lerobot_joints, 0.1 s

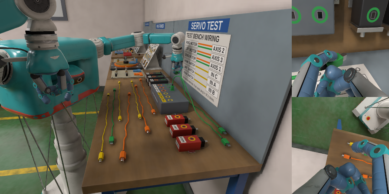R joints 78 76 -42 116 -70 110 153, 377 -303 1086, 0 0 -100, 0 100 0, 0, tips 0 26 79, 32 0 123, 0 32 123, 15 0 92. L joints 74 81 -66 79 86 -97 1, 488 541 980, -4 20 -98, -97 22 9, 0, tips 0 -26 79, 16 0 126, 0 -21 127, 15 0 93. Torso joints 405. Base. Camera 721 -563 1256, -35 85 -39, 93 38 0
{"right_j1.pos": 78.3, "right_j2.pos": 75.9, "right_j3.pos": -42.1, "right_j4.pos": 116.2, "right_j5.pos": -70.1, "right_j6.pos": 110.4, "right_j7.pos": 152.9, "right_grip.pos": 0, "right_thumb_x.pos": 0.0, "right_thumb_y.pos": 26.1, "right_thumb_z.pos": 78.8, "right_index_x.pos": 32.2, "right_index_y.pos": 0.0, "right_index_z.pos": 123.5, "right_middle_x.pos": 0.0, "right_middle_y.pos": 32.2, "right_middle_z.pos": 123.5, "right_ring_x.pos": 14.7, "right_ring_y.pos": 0.0, "right_ring_z.pos": 92.2, "left_j1.pos": 74.0, "left_j2.pos": 80.5, "left_j3.pos": -65.7, "left_j4.pos": 78.5, "left_j5.pos": 86.4, "left_j6.pos": -97.1, "left_j7.pos": 0.8, "left_grip.pos": 0, "left_thumb_x.pos": 0.0, "left_thumb_y.pos": -25.8, "left_thumb_z.pos": 78.9, "left_index_x.pos": 15.9, "left_index_y.pos": 0.0, "left_index_z.pos": 125.6, "left_middle_x.pos": 0.0, "left_middle_y.pos": -20.8, "left_middle_z.pos": 127.1, "left_ring_x.pos": 14.8, "left_ring_y.pos": 0.0, "left_ring_z.pos": 92.8, "t1.pos": 404.7, "forward.pos": 0.0, "left.pos": 0.0, "turn_left.pos": 0.0}

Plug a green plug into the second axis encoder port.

{"right_j1.pos": 78.3, "right_j2.pos": 75.9, "right_j3.pos": -42.1, "right_j4.pos": 116.2, "right_j5.pos": -70.1, "right_j6.pos": 110.3, "right_j7.pos": 152.9, "right_grip.pos": 0, "right_thumb_x.pos": 0.0, "right_thumb_y.pos": 22.9, "right_thumb_z.pos": 84.4, "right_index_x.pos": 31.8, "right_index_y.pos": 0.0, "right_index_z.pos": 123.4, "right_middle_x.pos": 0.0, "right_middle_y.pos": 31.8, "right_middle_z.pos": 123.4, "right_ring_x.pos": 17.9, "right_ring_y.pos": 0.0, "right_ring_z.pos": 83.9, "left_j1.pos": 71.3, "left_j2.pos": 83.5, "left_j3.pos": -62.5, "left_j4.pos": 81.5, "left_j5.pos": 91.7, "left_j6.pos": -92.5, "left_j7.pos": 2.0, "left_grip.pos": 0, "left_thumb_x.pos": 0.0, "left_thumb_y.pos": -23.4, "left_thumb_z.pos": 84.6, "left_index_x.pos": 2.7, "left_index_y.pos": 0.0, "left_index_z.pos": 119.9, "left_middle_x.pos": 0.0, "left_middle_y.pos": -6.4, "left_middle_z.pos": 121.9, "left_ring_x.pos": 17.8, "left_ring_y.pos": 0.0, "left_ring_z.pos": 83.8, "t1.pos": 404.7, "forward.pos": 0.0, "left.pos": 0.0, "turn_left.pos": 0.0}
